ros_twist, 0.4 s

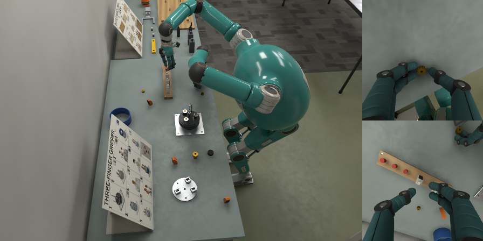R 517 -195 142, -1 0 -100, -49 87 1, 25, tips 0 -22 146, 12 20 147, -12 20 147. L 327 -159 16, 0 0 -100, -62 -78 0, 21, tips 0 20 145, 12 -18 146, -12 -18 146. Base. Camera 557 1068 1153, -6 -64 -77, -100 9 0

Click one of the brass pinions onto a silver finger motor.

right_twist: {linear: {x: 0.000, y: 0.000, z: 0.000}, angular: {x: 0.00, y: 0.00, z: 0.00}}
right_gripper: {position: 0.025}
right_thumb: {thumb_x: 0.000, thumb_y: 0.000, thumb_z: 0.000}
right_index: {index_x: 0.000, index_y: 0.000, index_z: 0.000}
right_middle: {middle_x: 0.000, middle_y: 0.000, middle_z: 0.000}
left_twist: {linear: {x: 0.000, y: 0.000, z: 0.006}, angular: {x: 0.00, y: 0.00, z: 0.00}}
left_gripper: {position: 0.008}
left_thumb: {thumb_x: 0.000, thumb_y: -0.012, thumb_z: 0.000}
left_index: {index_x: 0.000, index_y: 0.012, index_z: 0.000}
left_middle: {middle_x: 0.000, middle_y: 0.013, middle_z: 0.000}
cmd_vel: {linear: {x: 0.000, y: 0.000}, angular: {z: 0.000}}
